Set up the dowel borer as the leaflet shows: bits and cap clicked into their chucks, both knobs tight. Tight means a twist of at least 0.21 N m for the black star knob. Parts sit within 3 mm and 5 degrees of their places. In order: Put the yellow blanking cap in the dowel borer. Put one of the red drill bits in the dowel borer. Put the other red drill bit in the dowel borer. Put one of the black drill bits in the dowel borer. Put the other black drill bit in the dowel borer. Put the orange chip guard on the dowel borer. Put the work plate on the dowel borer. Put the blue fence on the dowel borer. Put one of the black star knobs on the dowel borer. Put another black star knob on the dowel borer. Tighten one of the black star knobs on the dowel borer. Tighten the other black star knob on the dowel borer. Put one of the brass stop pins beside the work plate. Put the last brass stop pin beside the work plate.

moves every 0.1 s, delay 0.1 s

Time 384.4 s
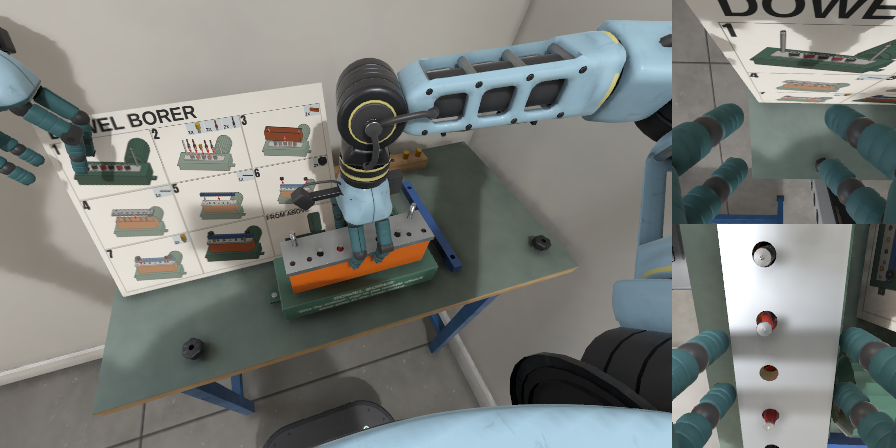C552 R509592316501600497471503596064t519460631i519540631m481540631r481460631e584528312 L410559323500600500596500530045t519530631i519470631m481470631r481530631e388527253 E483552

R500499499r500499500
R500499499
hold
R500492499500502500500
R501477499500506500500
R502466503500516500500t500511500i500489500m500489500r500511500
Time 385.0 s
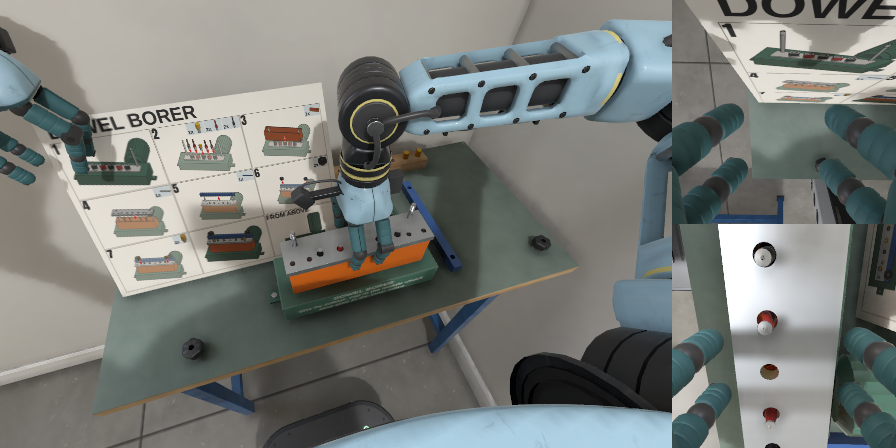C552 R509591316500600497472503596067t519458631i519542631m481542631r481459631e584528312 L410559323500600500596500530045t519530631i519470631m481470631r481530631e388527253 E483552

R505466510500532500500t500512500i500488500m500488500r500512500
R508473519500546499500t500512500i500488500m500488500r500512500e506488492
R511483526500555499500t500511500i500488500m500488500r500512500e506491493
R512490530501558499500t500503499i500496499m500496499r500504499e505493494
R513494531501559500500t500508498i500488497m500488497r500512497e505497495
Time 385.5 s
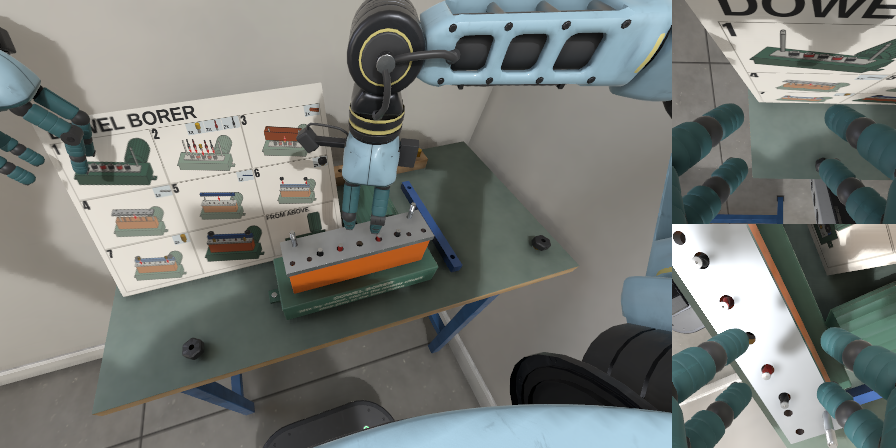C552 R511580322499600497524503597036t519474631i519527631m481527631r481473631e586524309 L410559323500600500596500530045t519530631i519470631m481470631r481530631e388527253 E483552

R514497531501558500500t500501500i500498500m500498500r500502500e505498496
R515499531501558500500t500506499i500490498m500490498r500510498e504499497
R517500530501559499500t500500501i500500501m500500501r500499501e504498497
R519500529501559499500t500504500i500494499m500494499r500506499e504499497
R522500527501559499500t500499501i500503501m500503501r500497501e505499496
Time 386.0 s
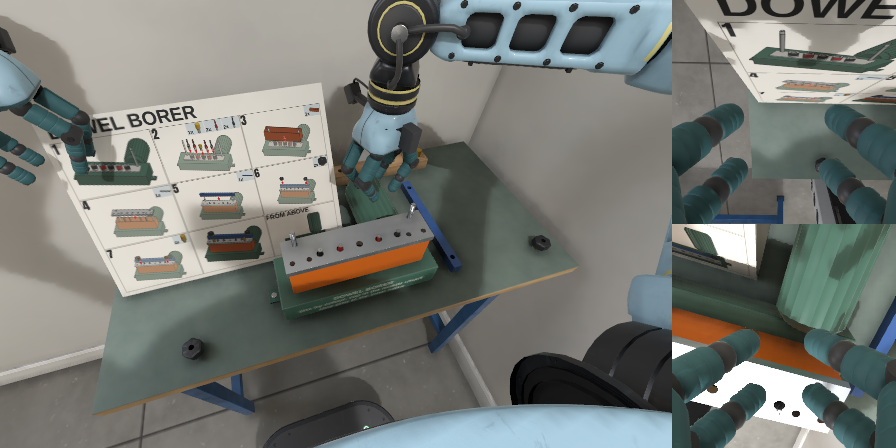C552 R517579335498600498588503548024t519479630i519520630m481519630r481481630e589523307 L410559323500600500596500530045t519530631i519470631m481470631r481530631e388527253 E483552

R524500526501559499500m500503501e507500495
R526500523501559499500e508500494
R528500520500558499500i500502501e509501494
R530500518500558499500e511501493
R532500515500558499500e512502492
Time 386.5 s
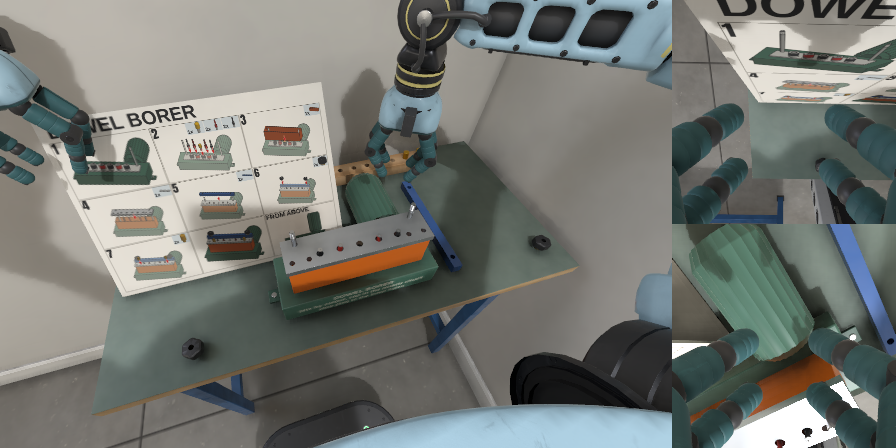C552 R527579346498600500595502468027t519478631i519522631m481522631r481478631e592523305 L410559323500600500596500530045t519530631i519470631m481470631r481530631e388527253 E483552

R532502513500559499500
R532506511500559499500e514511494
R530512510500559499500
R527519509500559499500
R523524507500559499500e510518499
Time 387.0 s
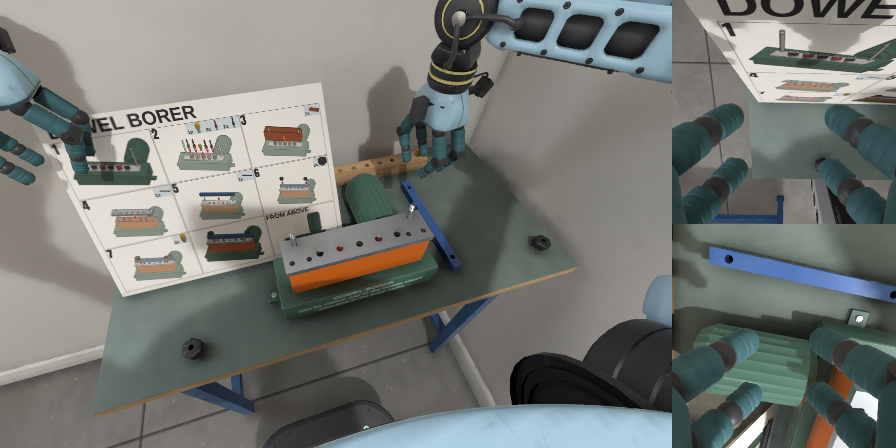C552 R539582351499600500540501408028t519478631i519522631m481522631r481478631e598526302 L409559323500600500596500530045t519530631i519470631m481470631r481530631e388527253 E483552

R518528505500559499500
R514531503500559499500
R511533502500559500500
R508534502500559500500e504516502
R506534501500558500500e501515504
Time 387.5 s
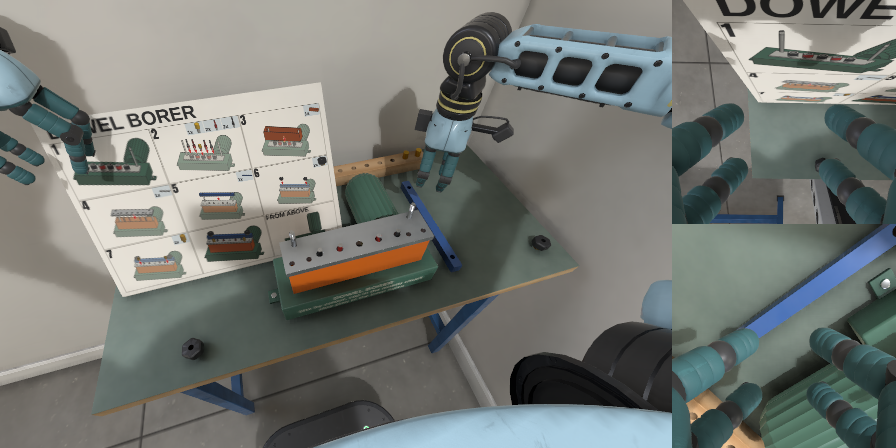C552 R546592353500600500467500406028t519478631i519522631m481522631r481478631e602532301 L409559323500600500596500530045t519530631i519470631m481470631r481530631e388527253 E483552

R504534500500558500500e500512504
R503535500500559500500e500514504
R501530499500551500500
R501519499500533500500
hold
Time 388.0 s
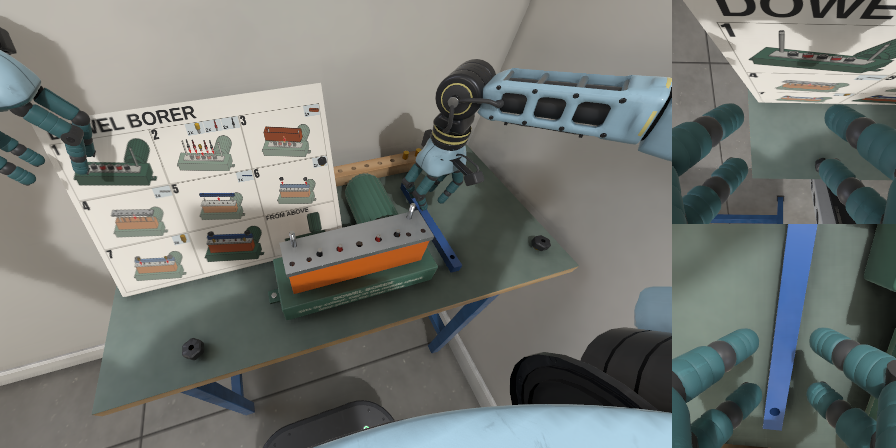C552 R548607354500600499409500459028t519478631i519522631m481522631r481478631e602538302 L409559323500600500596500530045t519530631i519470631m481470631r481530631e388527253 E483552

hold
hold
hold
R499507499501500500500
R499515499
R499522499
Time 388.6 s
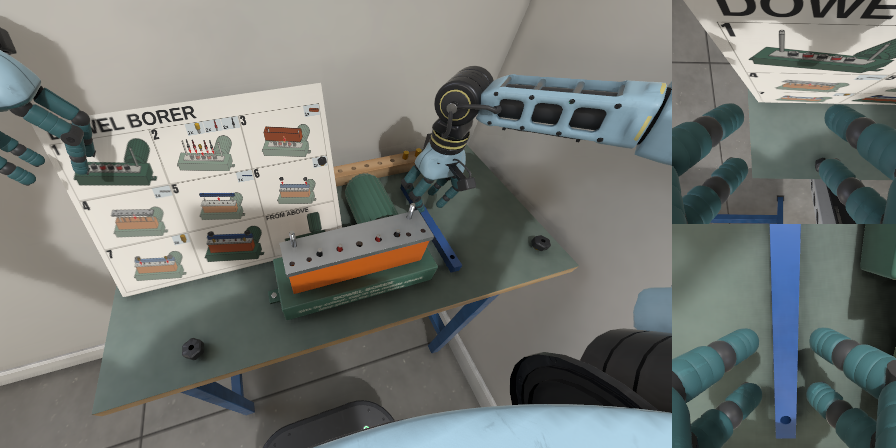C552 R548609354500600500404500472028t519478631i519522631m481522631r481478631e602539303 L409559323500600500596500530045t519530631i519470631m481470631r481530631e388527253 E483552

R500524499t500504500i500495500m500495500r500504500
R500518499
R500511498t500504500i500495500r500504500
Rt500504500i500495500m500495500r500504500
Rt500504500i500495500m500495500r500504500
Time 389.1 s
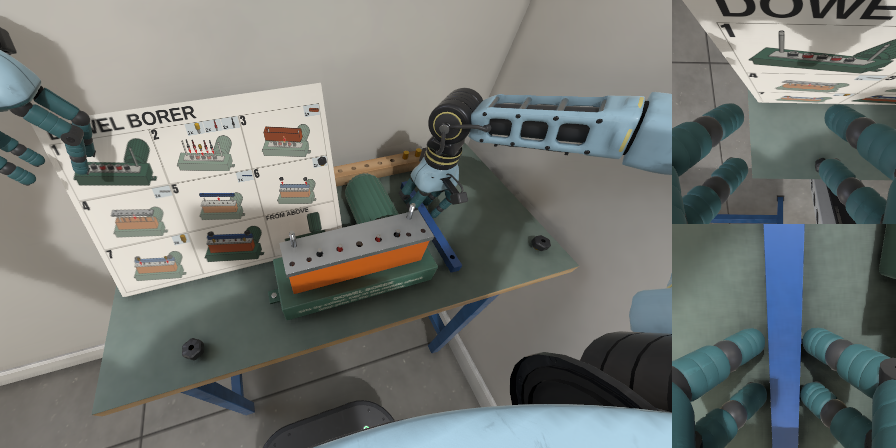C552 R547617354500600500404500472019t519482631i519518631m481518631r481482631e601541304 L409559323500600500596500530045t519530631i519470631m481470631r481530631e388527253 E483552

Rt500504500r500504500
Rt500505498i500492497m500493497r500507498
Rt500510495i500483492m500484493r500516493
Rt500515493i500476488m500477489r500523489
R500489499500499500500m500478489r500522489
R500472499500496500500
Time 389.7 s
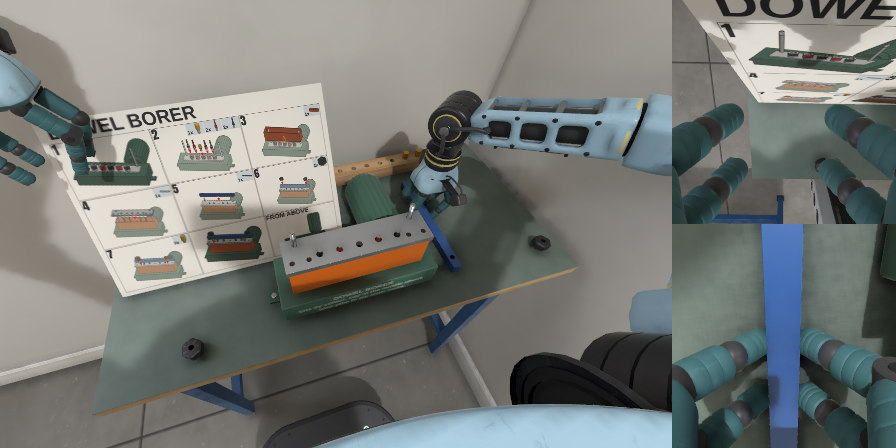C552 R547618354500600500404500472012t519486630i519514631m481514631r481485630e602541304 L409559323500600500596500530045t519530631i519470631m481470631r481530631e388527253 E483552

R499451499500487500500
R497432497500475500500
R492421494500465500500
R486417489500460500500e495476498
R477421481500457500500e489472501
